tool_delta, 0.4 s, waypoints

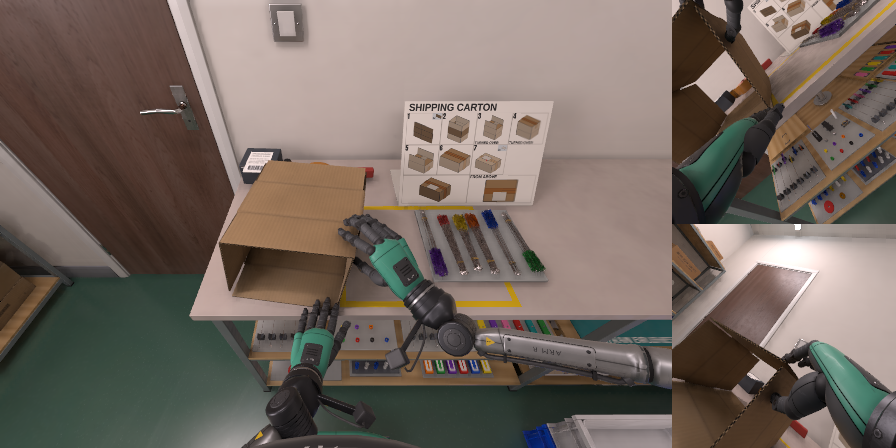R 36 431 333, -54 50 68, -32 -86 39, 59, tips 15 25 124, 22 93 128, 4 105 127, -14 106 123, -28 102 103. L -24 632 213, 4 97 24, -15 25 -96, 30, tips 55 -104 74, 26 -143 98, 5 -154 101, -18 -145 98, -39 -121 88. Base. Head 0 45. Camera 1418, 0 73 69, 100 0 0

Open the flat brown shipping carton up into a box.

R522515520500505497497t501503499i500502499m500500500r500500500l500502499 L500504506495500500484t500500500i502499497m500512512r500504504l499498497 B500500500
